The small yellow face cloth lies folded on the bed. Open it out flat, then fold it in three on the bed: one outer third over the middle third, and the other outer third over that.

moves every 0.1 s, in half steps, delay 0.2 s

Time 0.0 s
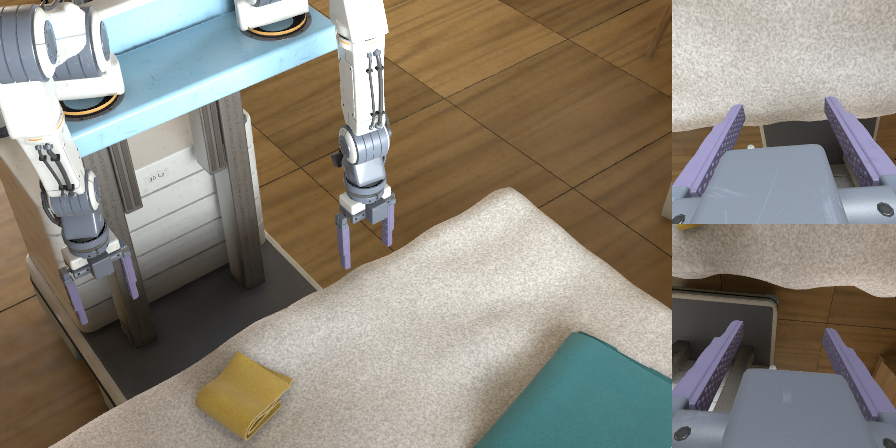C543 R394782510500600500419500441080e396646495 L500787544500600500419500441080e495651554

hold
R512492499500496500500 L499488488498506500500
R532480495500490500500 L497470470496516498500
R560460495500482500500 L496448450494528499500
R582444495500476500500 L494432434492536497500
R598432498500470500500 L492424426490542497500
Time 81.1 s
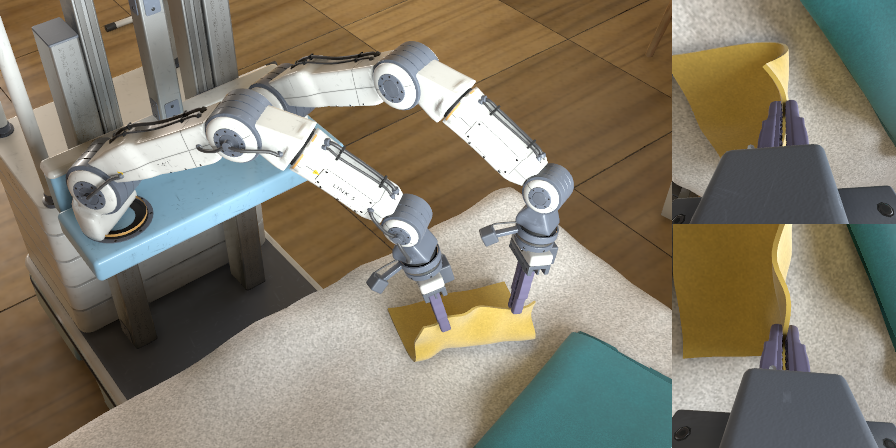C543 R534803515526597501524495403003e454714539 L565803523486599492524495403003e519719573

hold
hold
hold
L500498500
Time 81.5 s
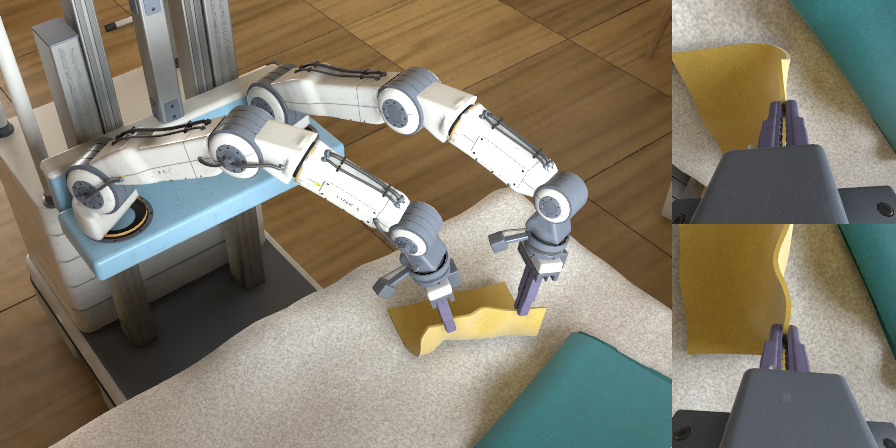C543 R535801513525597506524500403003e455717536 L566802522485599497524500403003e520724570

hold
hold
L500500500
hold
R498506498498500498500 L500508498496500500500
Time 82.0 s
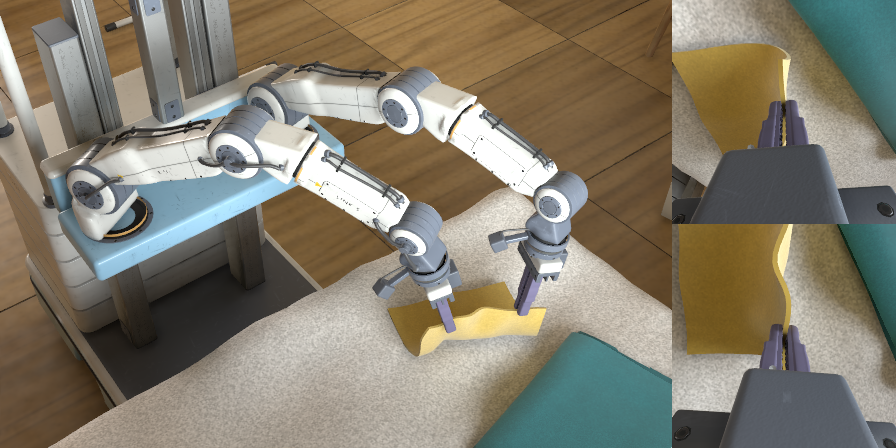C543 R535801513525597506524499403003e455717536 L566801521485599496524500403003e520724570

R497522492490500497500 L497522494488500499500
R494536497480500496500 L494534501480500496500
R489540515469500495500 L488538519471500492500
R485536535467500491500 L483536540467500491500
R482534550467500491500 L480534554467500491500
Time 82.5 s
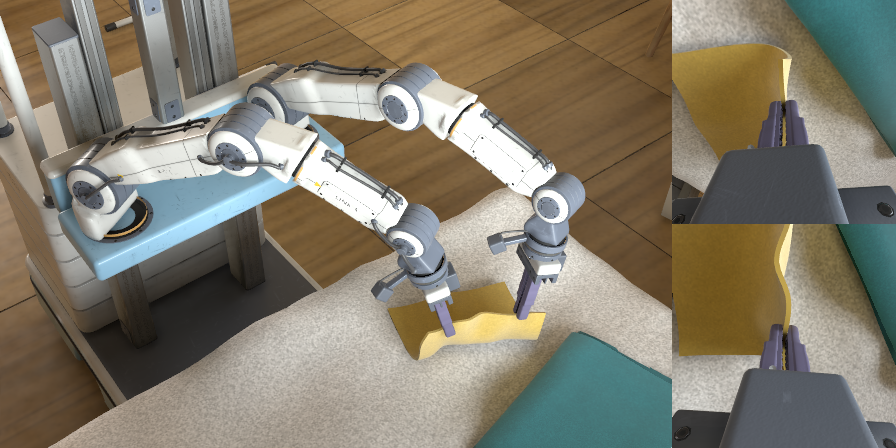C543 R534805512527596499524492403003e454715539 L566805521486598489524493403003e520719573

R480538554473500492500 L481538560473498492500
R482542554480500496500 L483542556479498494500
R486542547486498497500 L484544548486500495500
R489542537490498497500 L489544535
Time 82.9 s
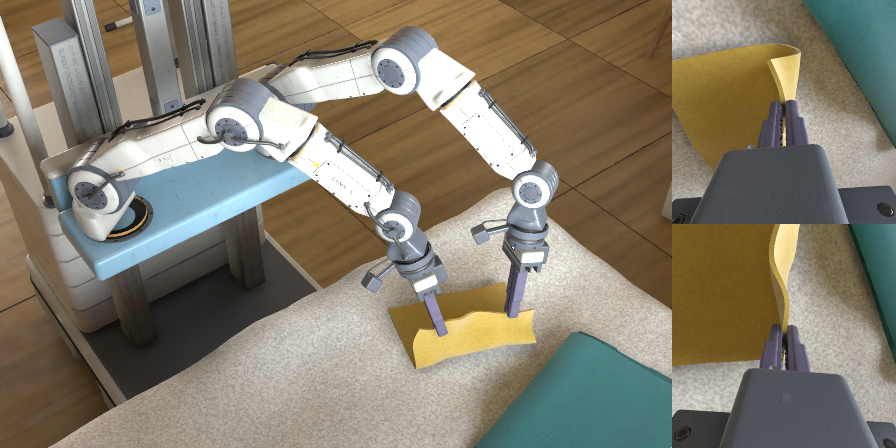C543 R531812520531593482523475406003e454710548 L562811529491596472523475406003e518708582

R492542527 L492542527496500500500
R496540518 L494540519
R497534512 L495534514
R497522508 L497522508
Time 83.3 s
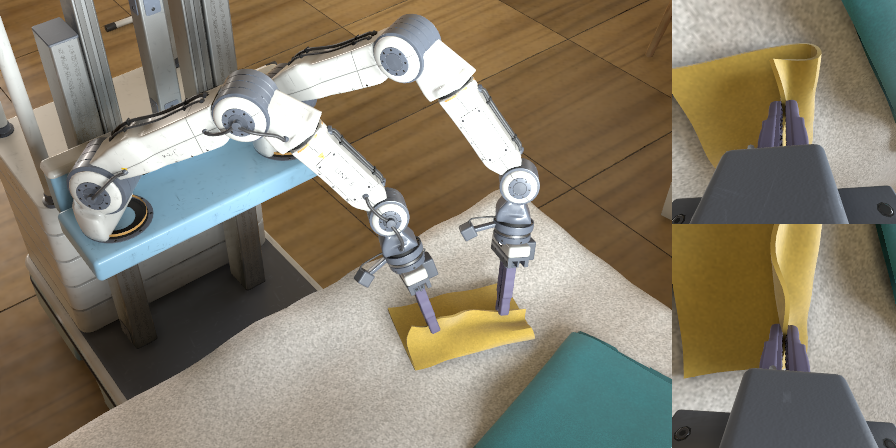C543 R530819526532592477523469408003e456712551 L561819535492594467523469408003e520709584

hold
hold
hold
R499500506500500500511 L499500506500500500510
